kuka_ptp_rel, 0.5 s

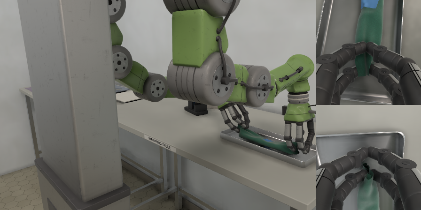R joints -5 -1 64 33 131 120 -33, 549 -188 921, -1 -14 -99, -100 5 1, 0, tips 18 -5 147, 18 5 149, -18 7 147, -18 -8 147. L joints -1 6 36 58 75 -118 49, 555 44 931, 3 -58 -82, -100 -6 0, 0, tips 19 2 147, 18 -8 148, -18 -11 147, -18 6 148. Torso joints 801. Base. Camera -326 -585 1321, 59 76 -27, 79 -62 -4

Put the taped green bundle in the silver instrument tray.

R: PTP_REL {A1 0.08, A2 2.44, A3 -2.94, A4 -0.79, A5 1.12, A6 -1.95, A7 1.20}
L: PTP_REL {A1 -0.01, A2 2.16, A3 -2.17, A4 -1.84, A5 -1.32, A6 2.25, A7 -2.28}
